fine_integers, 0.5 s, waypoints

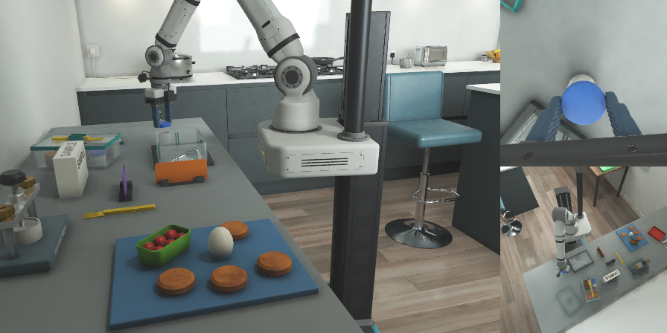R 490 -180 73, 3 -4 -100, -56 -83 1, 51. Base. Camera 291 1267 383, -7 -95 -32, -100 7 -2
48986,-18036,7285,29821,-9041,626,5069,0,0,0

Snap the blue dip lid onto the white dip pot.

49029,-17714,5237,29774,-9238,686,4474,7,0,2
